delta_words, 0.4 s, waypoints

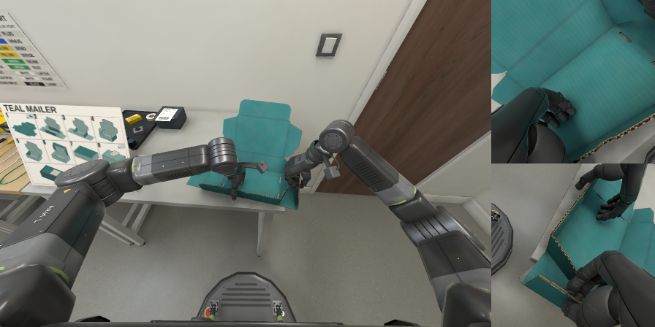R 185 481 326, 28 96 -6, -93 29 22, 0, tips 15 38 124, 21 52 124, 4 52 125, -13 52 121, -28 51 110. L -30 505 328, -6 96 -26, -22 -27 -94, 69, tips 15 -5 124, 21 -90 126, 4 -88 125, -13 -84 122, -27 -85 109. Base. Camera 1384, 0 74 67, 100 0 0

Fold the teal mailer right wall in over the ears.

R right 14 down 1 near 3 tipaway 4 tipleft 17 open 3t500497499i500503500m499503500r501503500l500503500 L down 5 near 2 tipnear 1 tipleft 1 close 1t500498500i500501500m500500500r500500500 B500500500
